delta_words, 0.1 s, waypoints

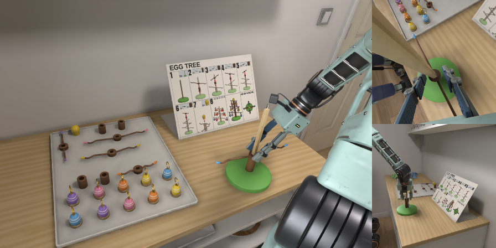R 271 548 664, -52 85 -9, -15 1 99, 45. Base. Camera 1424, 4 57 82, 100 -7 0

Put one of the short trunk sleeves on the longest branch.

R up 1 tipaway 0 open 1 B500500500
